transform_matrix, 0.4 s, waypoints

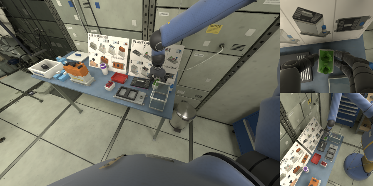R 688 -158 45, 23 -14 -96, -49 -87 1, 44, tips 0 -34 176, 15 33 178, -15 33 178. Camera 133 -6 575, 64 -1 -77, -2 -100 0
matrix: 0.841 -0.490 0.229 0.688 -0.468 -0.872 -0.145 -0.158 0.271 0.015 -0.963 0.045; gripper: 0.044; thumb: 0.000 -0.034 0.176; index: 0.015 0.033 0.178; middle: -0.015 0.033 0.178

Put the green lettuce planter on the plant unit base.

matrix: 0.841 -0.490 0.229 0.688 -0.468 -0.872 -0.145 -0.158 0.271 0.015 -0.962 0.085; gripper: 0.029; thumb: 0.000 -0.017 0.171; index: 0.015 0.020 0.174; middle: -0.015 0.019 0.174
